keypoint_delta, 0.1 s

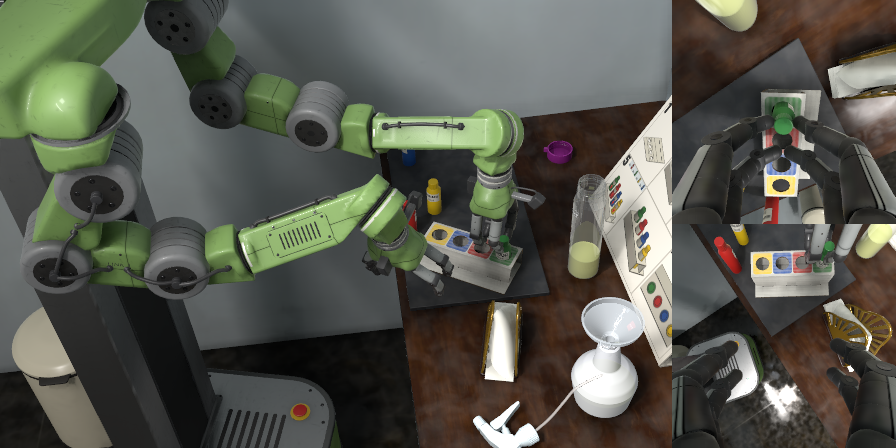R -3 1190 1089, 18 93 32, 87 0 -49, 100, tips 18 -58 146, 18 58 146, -18 58 147, -18 -58 147. L 154 1270 1227, 0 100 0, -49 0 -87, 20, tips 18 17 147, 18 -19 147, -18 -9 144, -18 8 144. Base. Camera 1358, -8 70 71, 99 11 0

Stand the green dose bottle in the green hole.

R500500500496500502504500498i500500500m500500500r500500500 L500500500491499486507499514t500509500i500492500m500486502r500516502 B500500500
